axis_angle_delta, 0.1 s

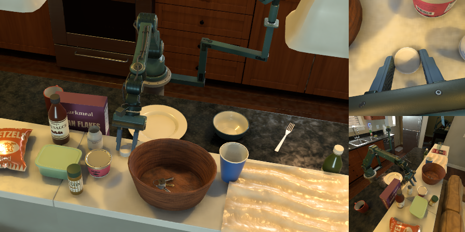R 678 51 1090, 59 0 -81, 0 -100 0, 43. Camera 1827 378 2308, -74 -11 -66, -18 98 5

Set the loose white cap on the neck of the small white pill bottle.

position: 0.0 -0.6 2.3; rotation: 0.00 0.00 1.00 2.1; gripper: 3.3
